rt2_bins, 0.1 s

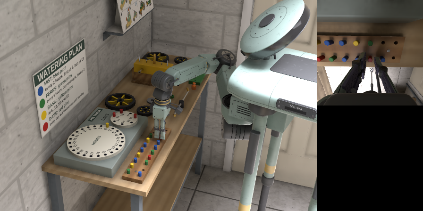R 526 66 52, 1 0 -100, 25 -97 0, 22. Base. Camera -244 1309 1045, 46 -73 -51, -84 -54 2

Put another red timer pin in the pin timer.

0 128 128 126 128 128 128 208 128 128 128
